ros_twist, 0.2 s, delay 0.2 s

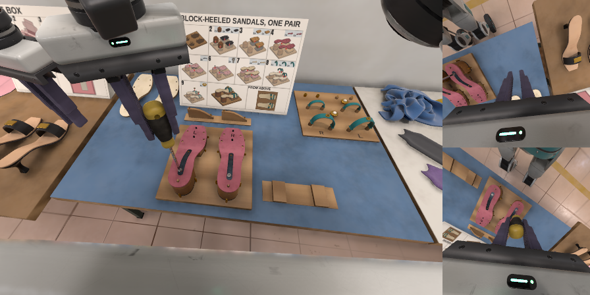R 339 118 241, 1 0 -100, -36 93 0, 32. L 410 360 180, 0 0 -100, 26 97 0, 19. Head 3 55. Camera 142 3 469, 57 3 -82, 5 -100 0

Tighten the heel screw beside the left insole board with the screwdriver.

right_twist: {linear: {x: 0.000, y: 0.000, z: -0.015}, angular: {x: 0.00, y: 0.00, z: 0.00}}
right_gripper: {position: 0.000}
left_twist: {linear: {x: 0.000, y: 0.000, z: 0.000}, angular: {x: 0.00, y: 0.00, z: 0.00}}
left_gripper: {position: 0.019}
head: {pan: 0.00, tilt: 0.00}
